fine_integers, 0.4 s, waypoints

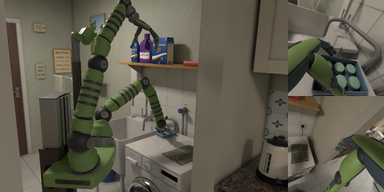R 360 36 786, 0 0 -100, 100 0 0, 118, tips 15 -28 141, 23 110 144, 6 110 144. L 521 681 45, 52 55 -65, 75 -66 3, 118, tips 15 27 141, 23 -110 144, 6 -110 144. Camera 456 -1260 750, -7 98 -19, 100 7 1
35974,3643,78625,22207,22217,-31,11810,1507,-2774,14082,2316,11015,14384,617,11042,14376,52101,68096,4492,-23613,-10867,-11028,11810,1512,2750,14093,2314,-11022,14382,607,-11033,14369

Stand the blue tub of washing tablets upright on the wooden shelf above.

35898,3632,78595,22208,22216,-12,11810,1507,-2774,14083,2316,11015,14384,617,11042,14376,52570,68566,2737,-23611,-10856,-11044,11810,1511,2747,14094,2315,-11017,14383,606,-11028,14370
